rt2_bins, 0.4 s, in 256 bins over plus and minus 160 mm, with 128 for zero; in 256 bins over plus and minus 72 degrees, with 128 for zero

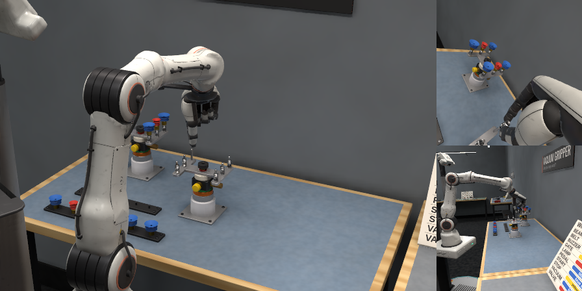R 564 334 210, 0 0 -100, 58 82 0, 0, tips 21 51 176, 22 82 178, 9 62 99, -14 58 88, -30 57 79. Camera -455 -955 917, 60 69 -41, 76 -65 1

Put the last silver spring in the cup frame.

0 128 128 125 128 128 128 255 128 128 128 128 128 128 128 128 128 128 128 128 128 128 128
